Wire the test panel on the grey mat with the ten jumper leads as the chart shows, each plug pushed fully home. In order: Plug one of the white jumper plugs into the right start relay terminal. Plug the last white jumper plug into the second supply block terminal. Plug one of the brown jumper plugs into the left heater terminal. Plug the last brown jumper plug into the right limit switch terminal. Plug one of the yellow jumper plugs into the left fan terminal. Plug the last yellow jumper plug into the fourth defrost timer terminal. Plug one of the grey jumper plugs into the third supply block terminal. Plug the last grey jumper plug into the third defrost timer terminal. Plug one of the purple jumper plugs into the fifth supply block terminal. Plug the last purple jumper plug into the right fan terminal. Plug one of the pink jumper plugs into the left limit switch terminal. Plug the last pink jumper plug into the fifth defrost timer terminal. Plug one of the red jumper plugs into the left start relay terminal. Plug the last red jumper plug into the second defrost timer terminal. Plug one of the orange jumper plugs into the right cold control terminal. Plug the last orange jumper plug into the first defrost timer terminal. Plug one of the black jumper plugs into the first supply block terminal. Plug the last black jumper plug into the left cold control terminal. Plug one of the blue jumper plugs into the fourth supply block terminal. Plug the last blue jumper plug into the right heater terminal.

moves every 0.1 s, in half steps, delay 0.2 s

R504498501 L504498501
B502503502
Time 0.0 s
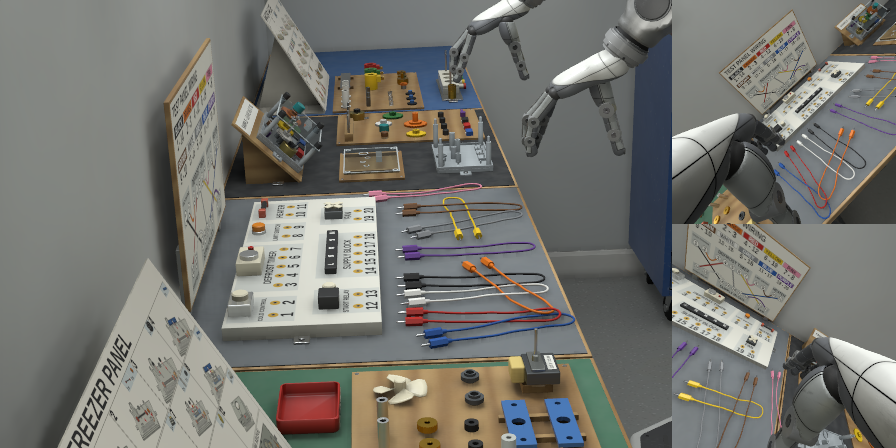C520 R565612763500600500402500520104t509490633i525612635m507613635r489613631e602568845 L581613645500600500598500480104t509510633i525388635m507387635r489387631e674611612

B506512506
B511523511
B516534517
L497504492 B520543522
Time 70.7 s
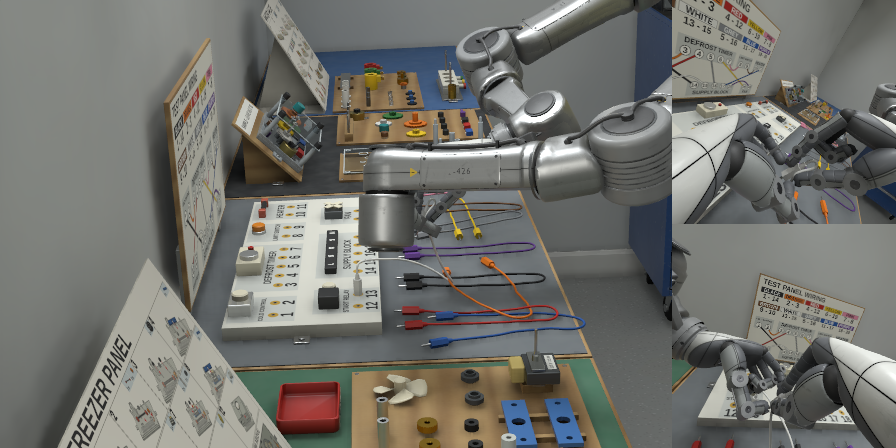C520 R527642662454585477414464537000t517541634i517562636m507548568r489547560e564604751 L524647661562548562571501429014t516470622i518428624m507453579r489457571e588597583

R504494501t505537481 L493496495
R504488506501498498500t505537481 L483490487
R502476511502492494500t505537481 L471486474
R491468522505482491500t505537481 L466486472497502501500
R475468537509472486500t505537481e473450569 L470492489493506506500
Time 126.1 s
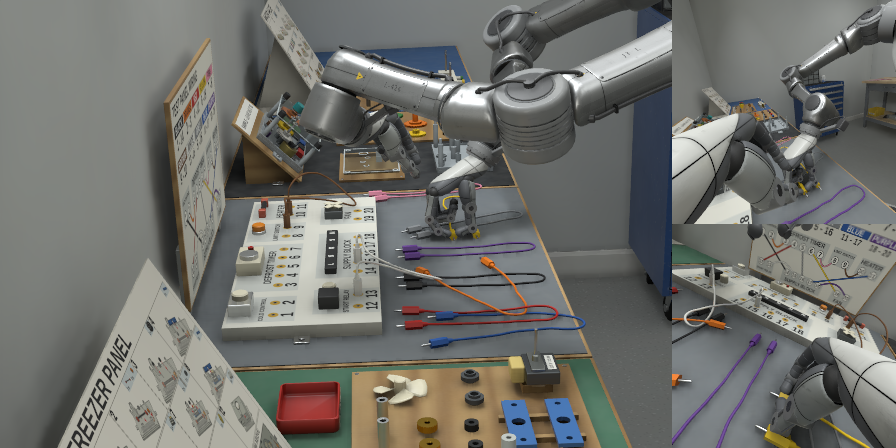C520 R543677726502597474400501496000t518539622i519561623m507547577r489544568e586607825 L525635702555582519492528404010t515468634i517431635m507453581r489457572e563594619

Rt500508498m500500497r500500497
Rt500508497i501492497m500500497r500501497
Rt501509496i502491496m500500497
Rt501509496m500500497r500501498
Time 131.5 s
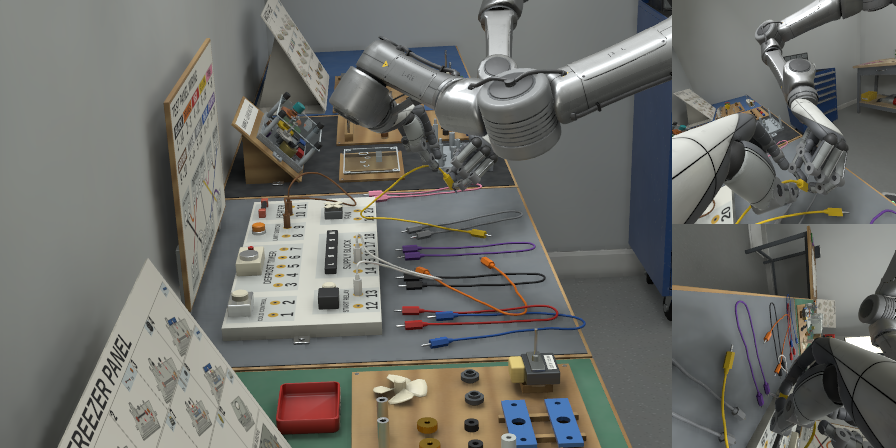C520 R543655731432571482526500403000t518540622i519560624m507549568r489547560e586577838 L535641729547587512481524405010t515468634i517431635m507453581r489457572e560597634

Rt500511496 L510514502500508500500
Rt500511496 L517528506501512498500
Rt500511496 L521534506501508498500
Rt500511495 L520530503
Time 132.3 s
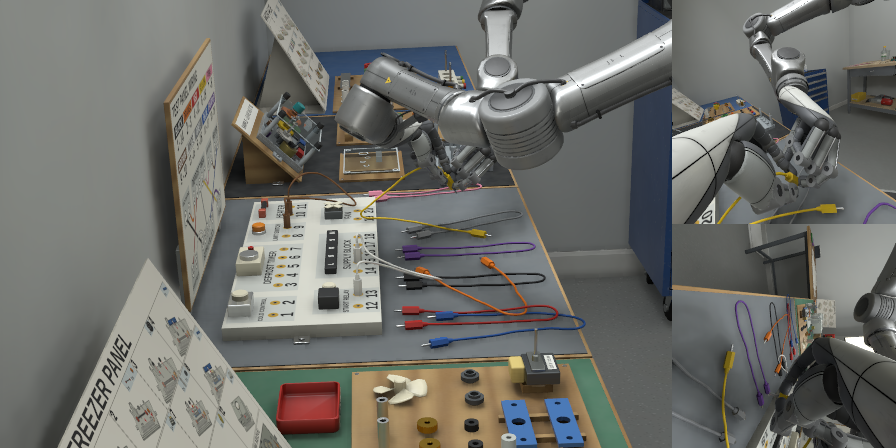C520 R543655731432571482526500403000t518540622i519560624m507549568r489547560e586577838 L540649731549587510475524406010t515468634i517431635m507453581r489457572e562602637

R501496498t501513494i502490495
R501496498t501515493i502488494 Li499498500
Rt501517492i502486492
Rt501519491i502484491
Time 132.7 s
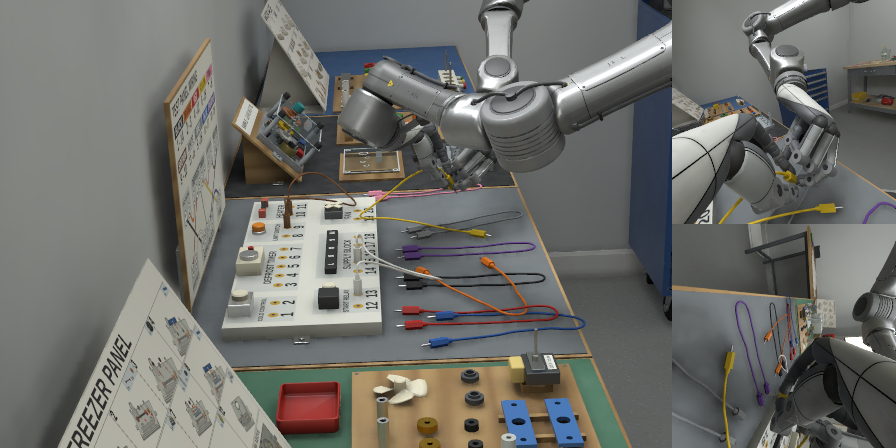C520 R543655731432571482525500403000t518540623i520560624m507549568r489547560e586577838 L540650731549587510475524406010t515468634i517432635m507453581r489457572e562603637

Rt502521490i504482490 Li499497501
Rt502522489i503481489
Rt502521490
Rt502522489
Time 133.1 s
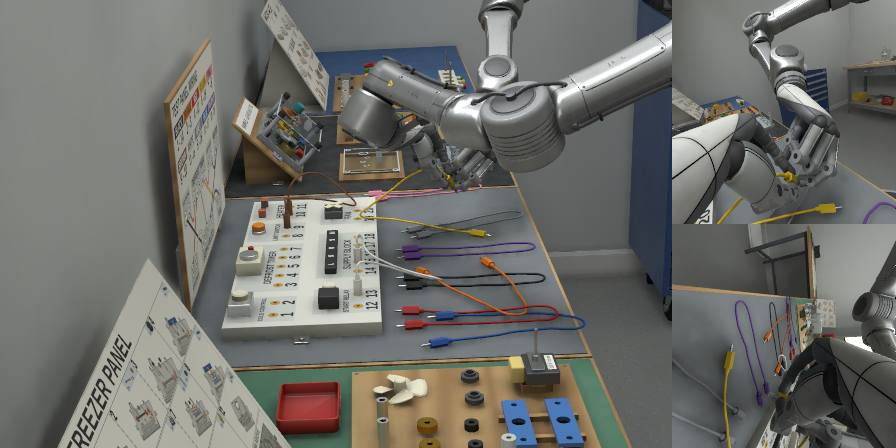C520 R543655731432571482525500403000t518540622i521560624m507549568r489547560e587577838 L540650731549587510475524406010t515468634i516432635m507453581r489457572e562603637

Rt502522489 Li499497501
Rt502522489 Lt500497500i500502500
Rt502522489 Lt501496500i501504500
Rt502521489 Lt501496500i501504500
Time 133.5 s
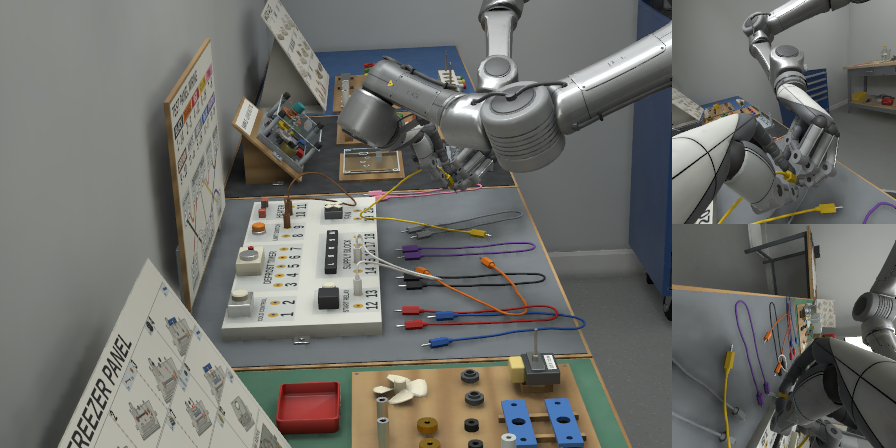C520 R543655731432571482525500403000t518540622i520560624m507549568r489547560e587577838 L540650731549587510475524406010t515468634i516432635m507453581r489457572e562603637

Rt502521490 Lt500496500i500504500
Rt502521490 Lt501496500i500505500
Rt502521489 Lt500501500i500505500
Rt502521489 Li501506500
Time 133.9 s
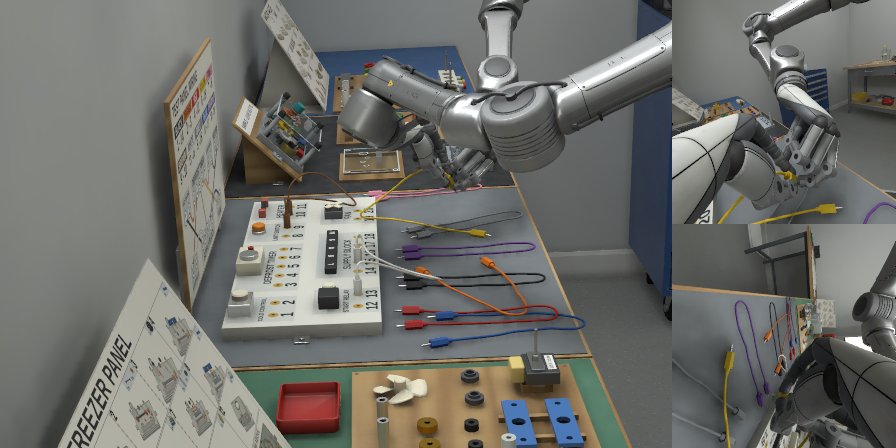C520 R543655731432571482525500403000t518540622i520560624m507549568r489547560e586577838 L540650731549587510475525406004t516464634i517435636m507453580r489457572e562603637

Rt502521489 Li501507500
Rt502521489 Li501508499
Rt502521489 Lt502485496i503516494m500500498r500500498
Rt502521489 Lt504470489i506529485m500500496r500500497
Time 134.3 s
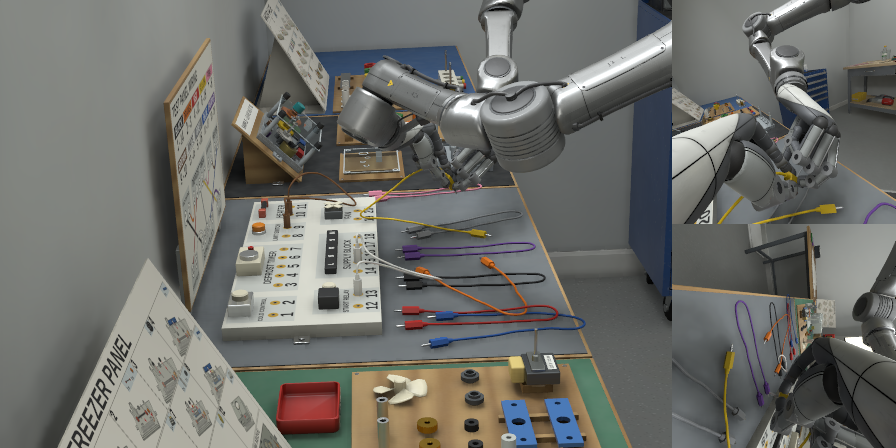C520 R543655731432571482525500403000t518540622i520561624m507549568r489547560e586577838 L540650731549587510475525406004t516466634i517439637m507453580r489457572e562603637

Rt502521490 Lt505461482i508538477r500500497
Rt502521490 Lt505462482i508538478m500500497r500500497
Rt502521490 Lt505463482m500500497r500500497
Rt502521489 Lt505463482m500500497r500500497
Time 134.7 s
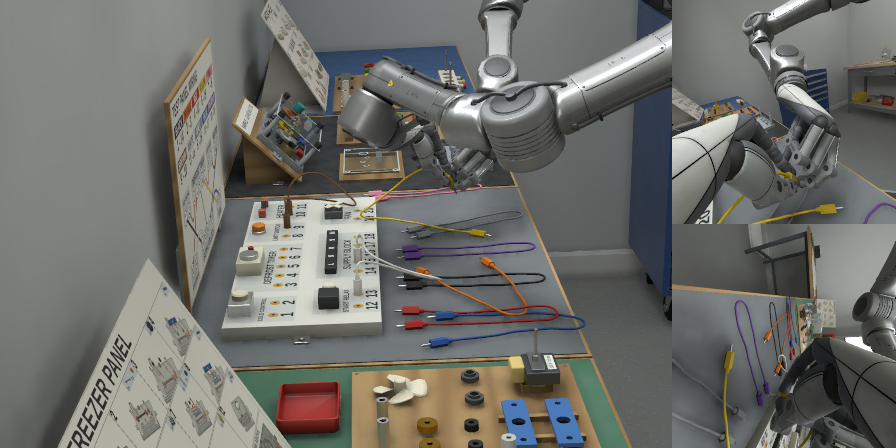C520 R543655731432571482525500403000t518541623i520561624m507549568r489547560e586577838 L540650731549587510475525406000t516463634i517441636m507453577r489457568e562603637

Rt502521489 Lt505463482m500500497r500500497
Rt502521489 Lt505463482m500500497r500499497
Rt502521489 Lt505463482m500500497r500499497
Rt502521489 Lt505463482m500500497r500499497
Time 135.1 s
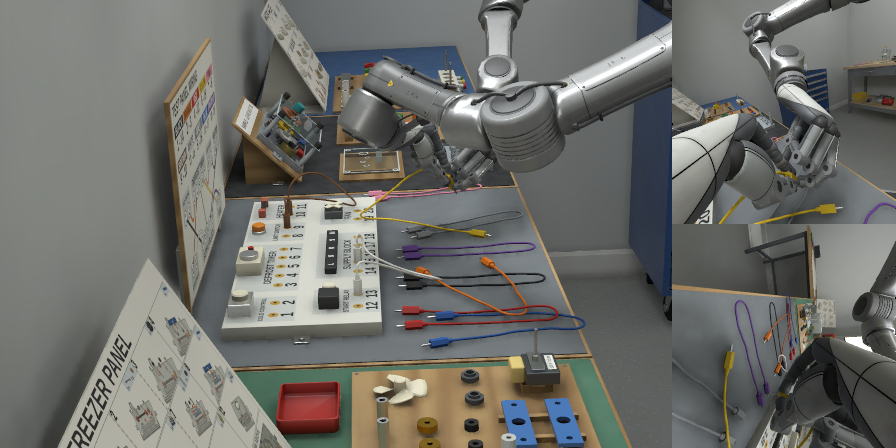C520 R543655731432571482525500403000t518541623i520561624m507549568r489547560e586577838 L540650731549587510475525406000t516462634i517441636m507453573r489456564e562603637

Rt501511495i501490495 Lt505463482m500500497r500499498
Rt500499500i500499500 Lt505463482m500499498
Ri500501500 Lt505463482m500499498r500498499
Rt500499500 Lt504463482
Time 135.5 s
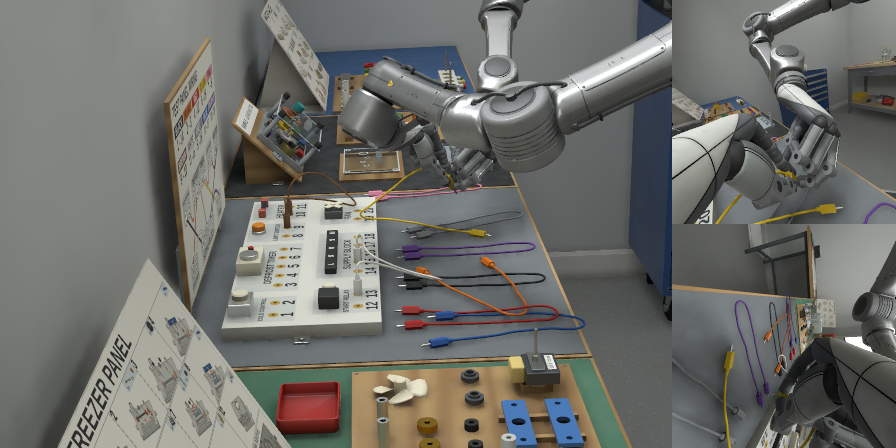C520 R543655731432571482525500403000t518541623i520561624m507549568r489547560e586577838 L540650731549587510476525406000t516462634i517441636m507453570r489455561e562603637

Rt500499500i500501500 Lt505463482
Rt500498500 Lt505463482
Rt499494500i500505500m500500501 Lt505463482
Rt499490499i499509499m500499505r500498505 Lt505463482
Rt498489499i498510498m500499506 L503500497t505463482
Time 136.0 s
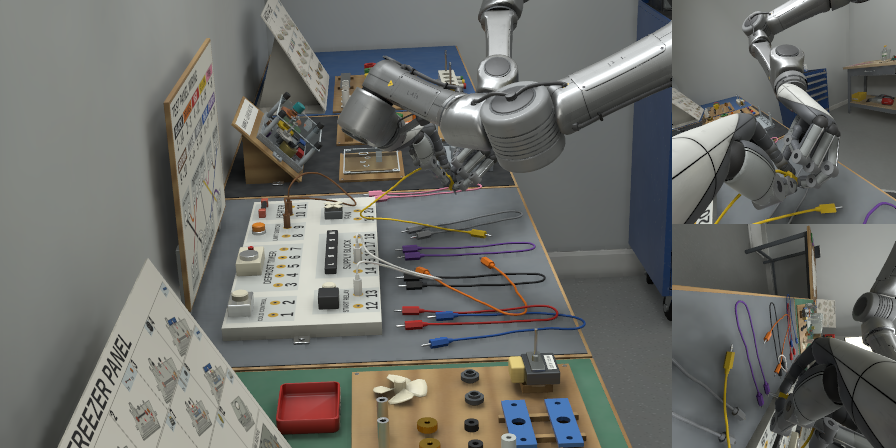C520 R543655731432571482526500403000t518539623i520563624m507549568r489547560e586577838 L540650731548587510475524406000t516462634i517441636m507452568r489453560e562603637

Rt499494500i498504500m500500506r500499506 Lt504469487i507532484
Rt500499500i499500500m500500506r500499506 Lt502477492i504525489m500499498r500500499
Rt500502500m500499505 Lt502482494i504520492m500499499
Ri500499500m500499504r500499503 Lt502482494
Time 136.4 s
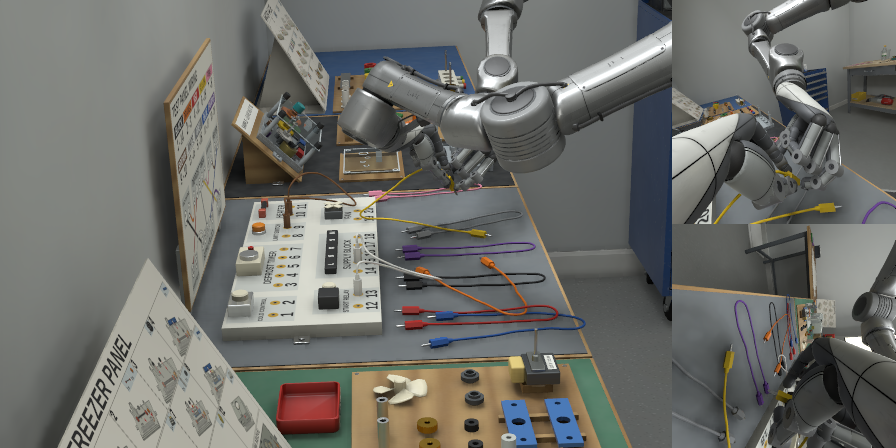C520 R543655731432571482525500403016t516528622i518573623m507548574r489545566e586576838 L540650731549587510475524406000t516462634i517441636m507452568r489453560e562603637

Ri500499500 Lt502482494i499521491
R504498500r500499501 L503496497t502481493r500500501
R512494502m500500501r500499501 L501494496t502482494
R524484505 L499490497t502482494i503521492m500501501
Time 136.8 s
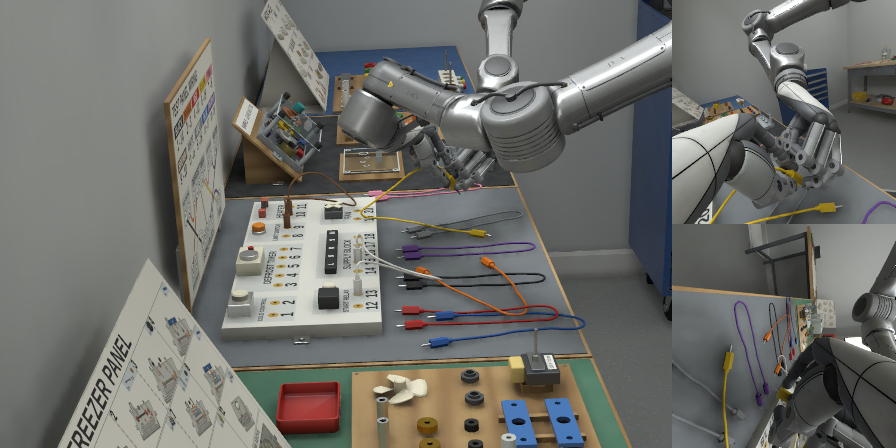C520 R543654731432571482526500403013t516530622i518572624m507547579r489544571e586576838 L540650731549587510475524406000t517462634i525441637m507451567r489453559e562603637

R540474507 L499484497t502481494
R543478506501502496500 L500480496t502481494
R532492500502508490500 L498476493500498500500t502481494
R520504493503516480500 L497472490500496500500t502481493e495484492
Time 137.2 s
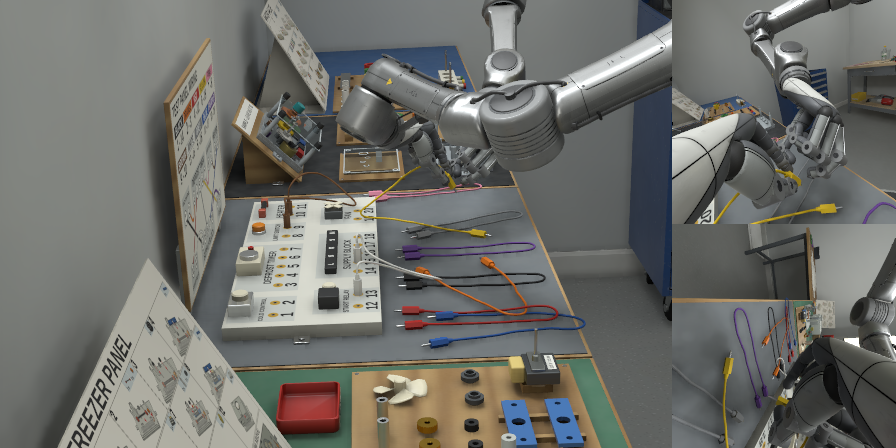C520 R548652733432571482526500403013t516530622i518571624m507547580r489543572e588574840 L540649731549587510475524406001t516463634i520441637m507451568r489453560e562602637

R511512489506524468500 L495466485e494478487
R502514488506528462500 L495462481500496500500e496480483
R500514489505532459500 L495458479500494500500e498480478
R499516491501532458500 L498456478502494501500
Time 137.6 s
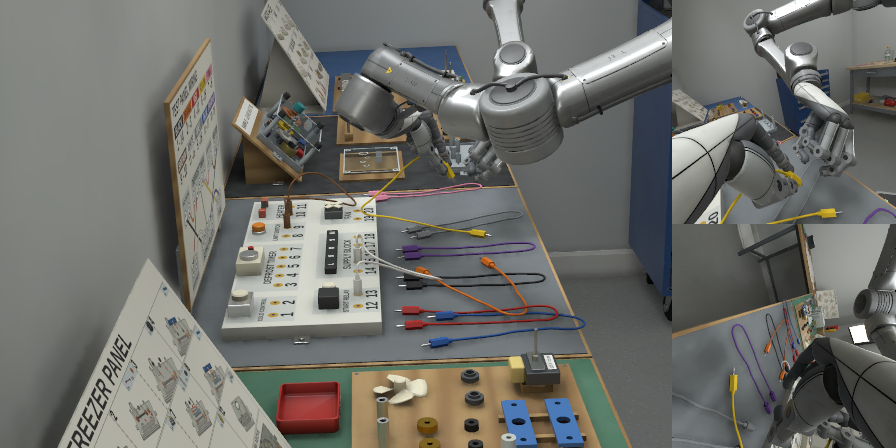C520 R553652733439578489517499401013t516530622i518571624m507547580r489543572e584568836 L539644730548587510477524406000t516463634i521441637m507452568r489453560e561598634

R499516491499532457500 L498458478502496501500
R497516492497534458500e474480468 L497464480
R495518492492534459500e480492473 L496470481501498498500
R494520493490532460500e487500484 L498476484
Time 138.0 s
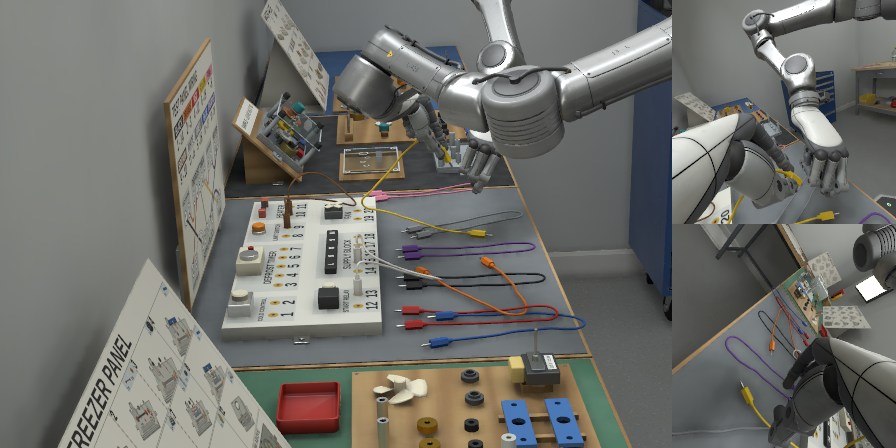C520 R553657731470595503490500400013t516530622i518571624m507547580r489543572e576562828 L537634725547587513481525405000t516463634i521441637m507452568r489453560e561594627

R496520494487532461500e491506490 L501482487
R497520497485532462500e497516497 L502484490
R496520499485530466500e501524503 L502488490t505481494
R496518499487524473500e504530506 L501492492t505481494
